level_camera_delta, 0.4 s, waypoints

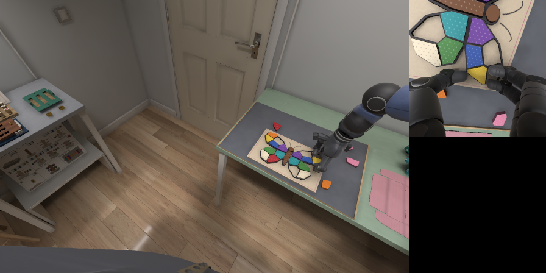R 485 689 470, -5 99 10, 45 -6 89, 38, tips 0 -31 159, 15 30 161, -15 29 160. Camera 716, 0 75 67, 100 1 0

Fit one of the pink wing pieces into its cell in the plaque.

R506489500499501500501t500499500i500499500m500499500
